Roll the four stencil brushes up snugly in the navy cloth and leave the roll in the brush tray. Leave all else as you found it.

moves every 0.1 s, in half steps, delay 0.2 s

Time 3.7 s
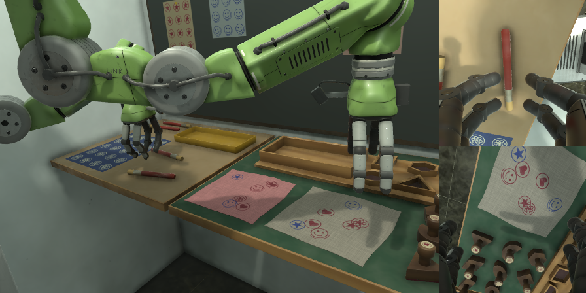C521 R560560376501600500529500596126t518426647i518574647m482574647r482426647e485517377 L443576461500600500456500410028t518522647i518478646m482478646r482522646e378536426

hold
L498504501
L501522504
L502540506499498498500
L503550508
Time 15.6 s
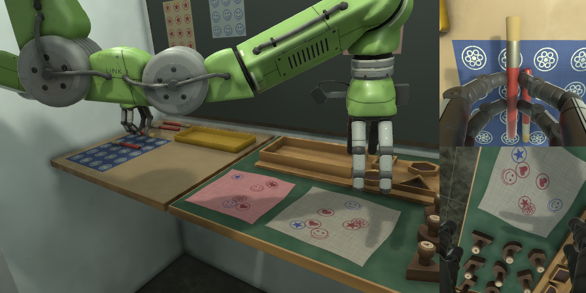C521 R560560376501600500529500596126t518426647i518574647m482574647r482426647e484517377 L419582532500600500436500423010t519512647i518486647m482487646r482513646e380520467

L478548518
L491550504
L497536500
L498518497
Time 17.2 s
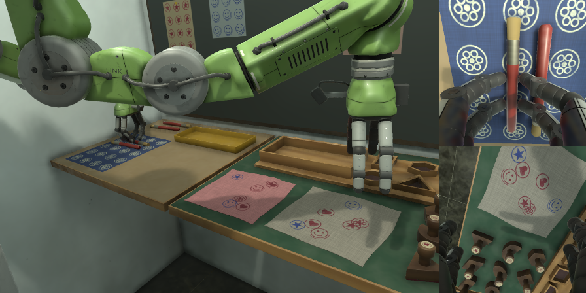C521 R560560376501600500529500596126t518426647i518574647m482574647r482426647e484517377 L412588540500600500437500422016t519516647i518483647m482484646r482515646e378518471

L500460438500494500500
L503482414498492501500
L505498403498492501500m500499500
L505498408498492501500
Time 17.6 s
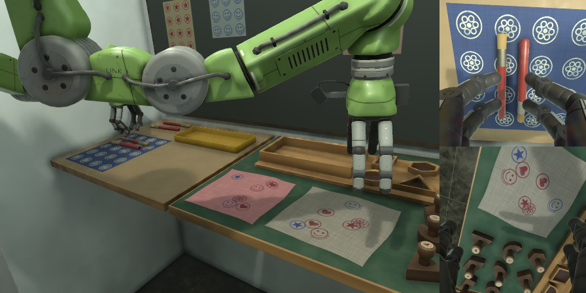C521 R560560376501600500529500596126t518426647i518574647m482574647r482426647e484517377 L413580529501600501440501420027t519522647i518478647m482479646r482521646e376526461

L504500423
L501502446498496501500
L499502471
L499502488497498500500
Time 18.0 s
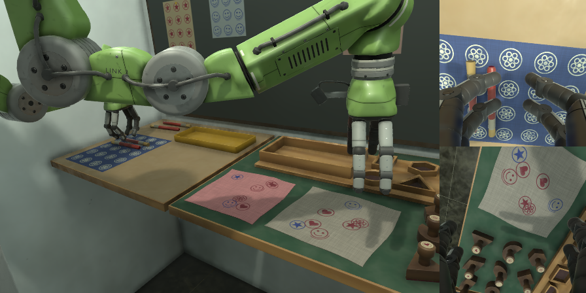C521 R560560376501600500529500596126t518426647i518574647m482574647r482426647e485517377 L414579514500600501443501418027t519522647i518478647m482478646r482521646e373533449

hold
hold
hold
B505500500
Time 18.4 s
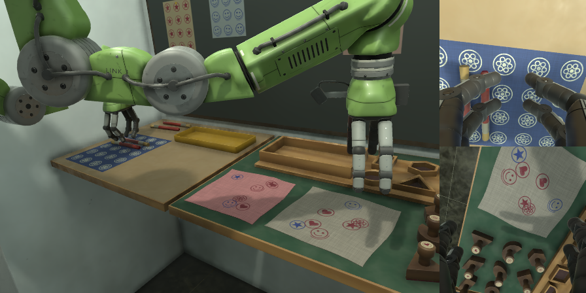C521 R560560376501600500529500596126t518426647i518574647m482574647r482426647e485517377 L414580512500600500444500417027t519522647i518478647m482478647r482521646e373533449

B513500500
B523500500
R500500507498500501500 B532500500
B540500500
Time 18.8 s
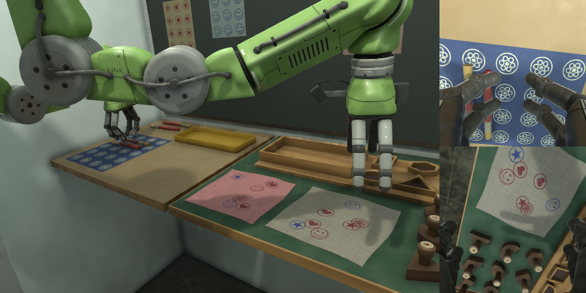C521 R561560380501600501529499596126t518426647i518574647m482574647r482426647e486517381 L415579516500600500444501417027t519522647i518478647m482478647r482521646e375533453

B547500500
B552500500
B555500500
B557500500
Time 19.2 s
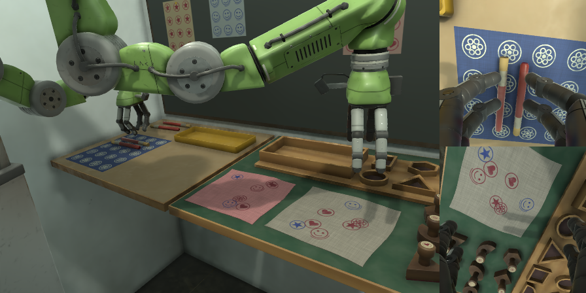C521 R568560398500600500529500596126t518426647i518574647m482574647r482426647e493517399 L422580534500600500444500417027t519522647i518478647m482478647r482521646e381533471

B558500501
B556500501
B552500500
B548500500
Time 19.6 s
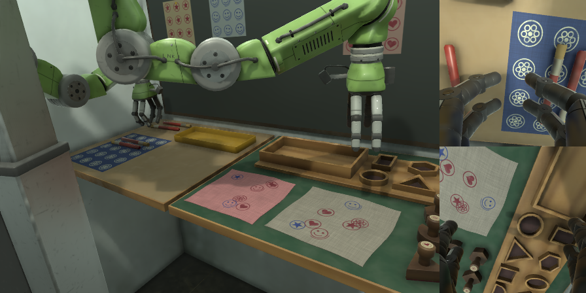C521 R576560421500600500529500596126t518426647i518574647m482574647r482426647e501517421 L430580557500600500444500417027t519522647i518478647m482478647r482521646e389533493

B542500500
B534500500
B525500500
B516500500
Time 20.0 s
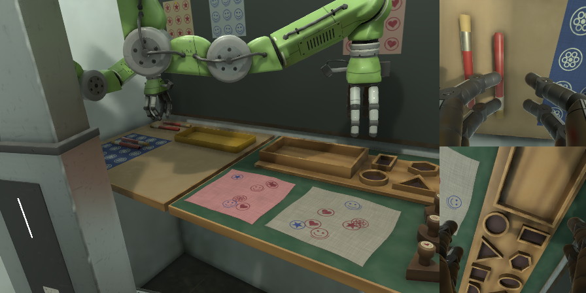C521 R582560438500600499529500596126t518426647i518574647m482574647r482426647e507516437 L436580573500600500444500417027t519522647i518478647m482478647r482521646e395534509

hold
hold
hold
hold
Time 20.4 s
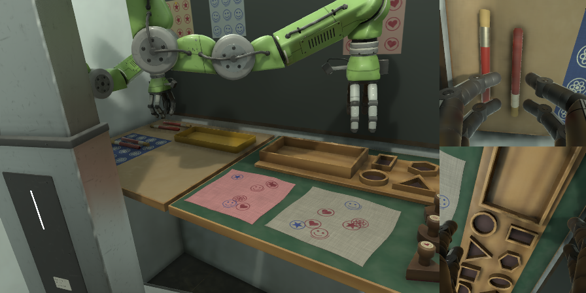C521 R584560441500600500529500596126t518426647i518574647m482574647r482426647e508516441 L438580577500600500444500417027t519522647i518478647m482478647r482521646e397534513

hold
L500506503
L497524502
L493544500500502500500
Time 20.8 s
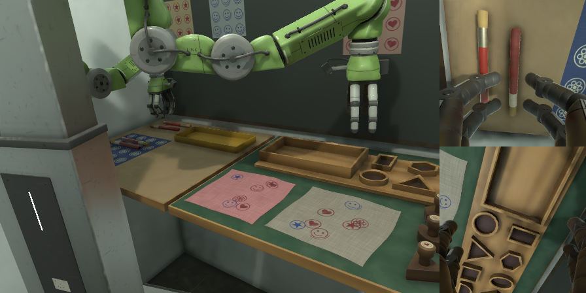C521 R583560441500600500529500596126t518426647i518574647m482574647r482426647e508517441 L438580577500600500444500417027t519522647i518478647m482478647r482521646e397533513

L490550500
L493544500
L496538501
L497534500
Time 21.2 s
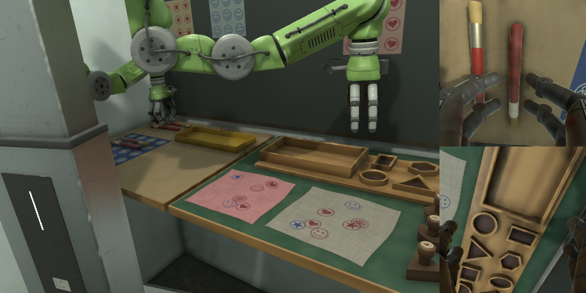C521 R583560441500600500529500596126t518426647i518574647m482574647r482426647e508517441 L437589577500600500443500418027t519522647i518478647m482478647r482521646e396536512

L497520500
hold
Lr500501500
hold
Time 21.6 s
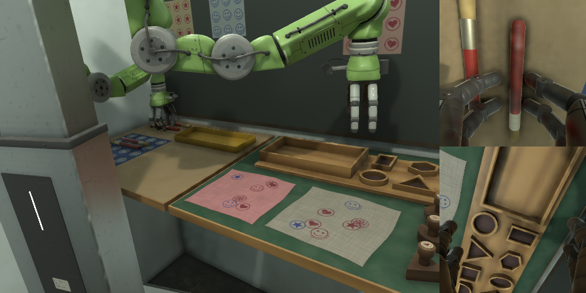C521 R583560441500600500529500596126t518426647i518574647m482574647r482426647e508516441 L437594578500600500443500418027t519522647i518479646m482478646r482521646e396537512

Lt500497500i500502500m500502500r500498500
Lt500495500i500505500m500504500r500496500
hold
Lt500495500i500505500m500504500r500496500
Lt500495500i500505500m500504500r500496500
Lt500494499i500505500m500504500r500496500
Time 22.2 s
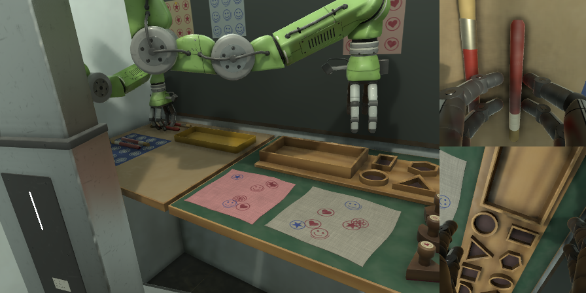C521 R583560441500600500529500596126t518426647i518574647m482574647r482426647e508517441 L437594577500600500443500418020t519518647i518483646m482482646r482518646e396537512

Lt500494499i500505500m500504500r500496500
Lt500499500i500501500m500504500r500496500
Lm500501500r500501500
Lt500495498i500506498m500505498r500494498
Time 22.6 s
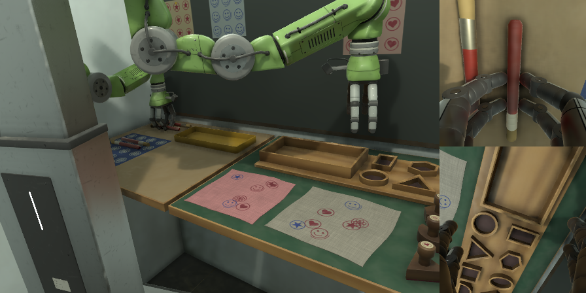C521 R583560441500600500529500596126t518426647i518574647m482574647r482426647e508517441 L437593577500600500443500418012t519515647i518486647m482486647r482515647e396537512

Lt500491496i500513495m500511495r500488495
Lt500487495i500518492m500516493r500483493
hold
L498498497r500485494
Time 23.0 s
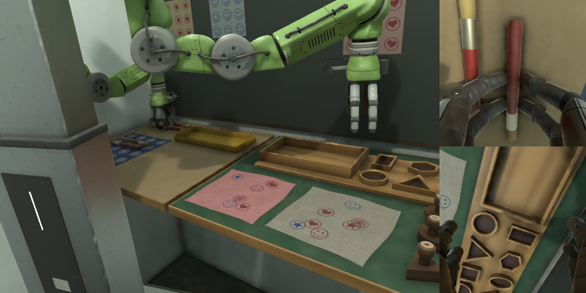C521 R583560441500600500529500596126t518426647i518574647m482574647r482426647e508517441 L437594578500600500443500418011t519514646i518487646m482487646r482514646e396537512

L498490497
L499468498
L494446495
L479444471500502500500
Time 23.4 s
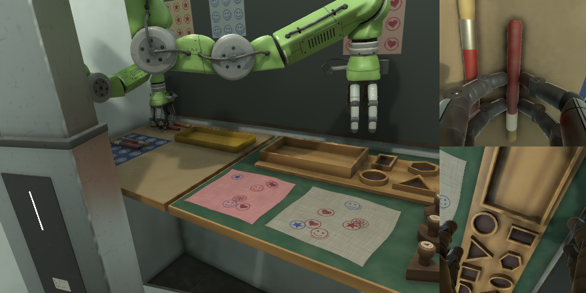C521 R583560441500600500529500596126t518426647i518574647m482574647r482426647e508517441 L437591577500600500444500417010t519513646i518487646m482487646r482513646e396536512

L464456442500504500500
L452474419498506501500
L444490407498508501500
L441500404498508501500
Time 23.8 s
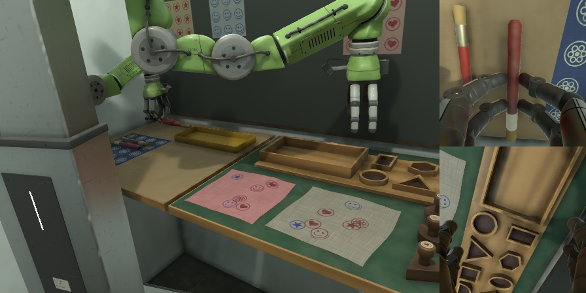C521 R583560441500600500529500596126t518426647i518574647m482574647r482426647e508516441 L431582567501600501441501419010t519513646i518487646m482487646r482513646e391539504

L444506407498506501500
L457526430498504501500
L471546456
L483554476
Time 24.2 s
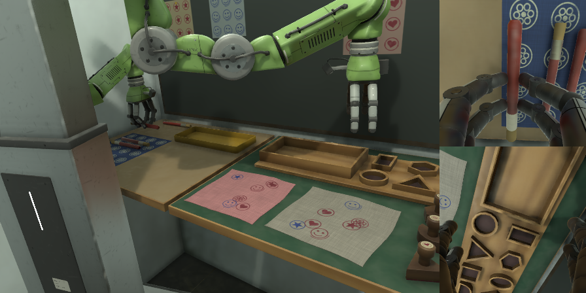C521 R583560441500600500529500596126t518426647i518574647m482574647r482426647e508516441 L420583550501600501438501422010t519513646i518487646m482487646r482513646e380543487

L486548483498502501500
L483530480
L480512475
L483500480
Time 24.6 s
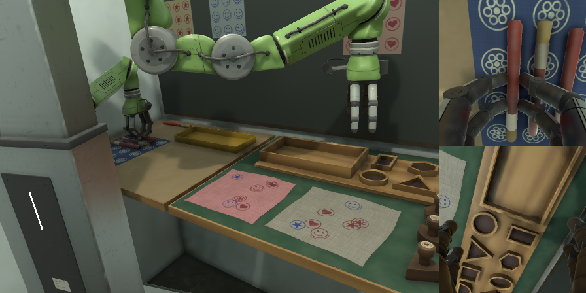C521 R584560441500600500529500596126t518426647i518574647m482574647r482426647e508516441 L417593546500600500437500422010t519513646i518487646m482487646r482513646e377546482

hold
hold
hold
hold
